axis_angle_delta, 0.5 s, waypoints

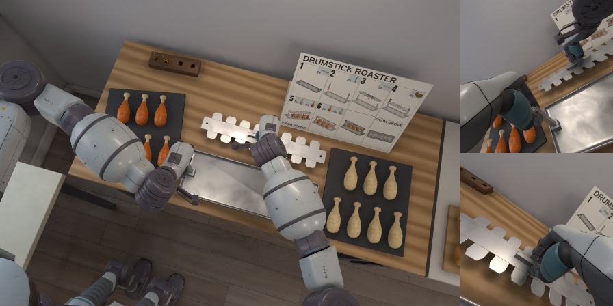R 755 -274 62, 0 0 -100, 99 13 0, 6, tips 22 45 153, 34 71 154, 9 71 154. L 540 -81 154, 7 4 -100, -98 -18 -8, 0, tips 21 -43 153, 24 -72 155, 9 -56 79. Base. Camera 345 -316 1216, 26 11 -96, 40 -92 0

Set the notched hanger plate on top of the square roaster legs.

right position: 0.0 -0.1 0.3; rotation: -0.09 -0.08 -0.99 0.6; gripper: 0.0; thumb: 0.1 2.3 -0.9; index: -0.2 -1.1 -0.5; middle: -0.1 -1.1 -0.6
left position: 0.0 0.0 -0.6; rotation: -0.84 0.23 0.49 0.6; gripper: 0.4; thumb: 0.0 0.2 0.0; index: 0.0 -0.1 0.0; middle: 0.0 0.0 0.0
base: 0.0 0.0 0.0
